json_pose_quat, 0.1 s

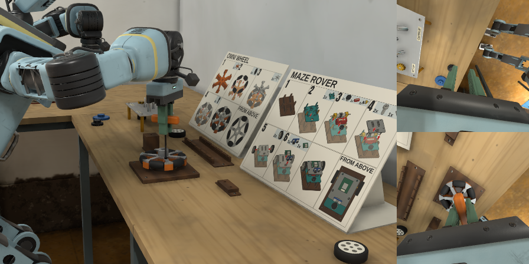R 385 -434 125, 0 0 -100, -81 -59 0, 15. L 374 80 162, 0 0 -100, -100 3 0, 26. Base. Camera -154 -1483 430, 50 83 -26, 86 -51 2
{"right": {"position": [0.385, -0.434, 0.125], "rotation": [0.001, 0.890, -0.455, 0.003], "gripper": 0.015}, "left": {"position": [0.374, 0.080, 0.162], "rotation": [0.001, 0.698, -0.716, -0.001], "gripper": 0.026}, "base": [0.000, 0.000, 0.000]}

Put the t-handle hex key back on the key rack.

{"right": {"position": [0.385, -0.433, 0.137], "rotation": [0.001, 0.909, -0.416, 0.003], "gripper": 0.000}}
